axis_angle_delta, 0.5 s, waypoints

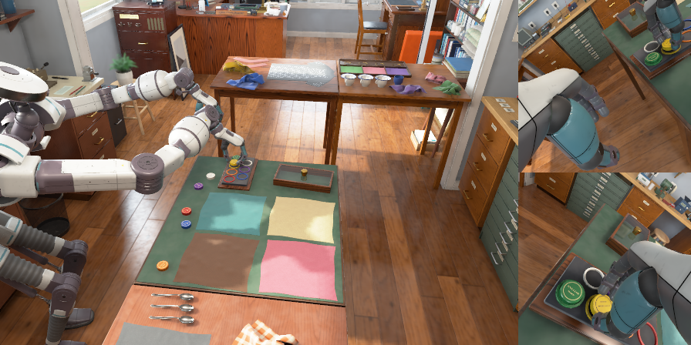R 914 189 858, -1 0 -100, 94 -33 -1, 30, tips 22 30 153, 30 81 155, 6 80 154. L 820 470 924, 0 1 -100, -94 33 0, 54, tips 22 -21 154, 30 -95 155, 6 -96 154. Base. Camera 741 -1430 1849, 15 82 -55, 98 -18 0

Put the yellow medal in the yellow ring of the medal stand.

right position: 0.1 -0.2 -0.3; gripper: 1.5; thumb: 0.1 1.2 -0.2; index: 0.0 -0.9 -0.2; middle: 0.0 -0.2 -0.1
left position: 0.0 0.0 0.0; gripper: 5.5; thumb: 0.0 0.0 0.0; index: 0.0 0.0 0.0; middle: 0.0 0.0 0.0
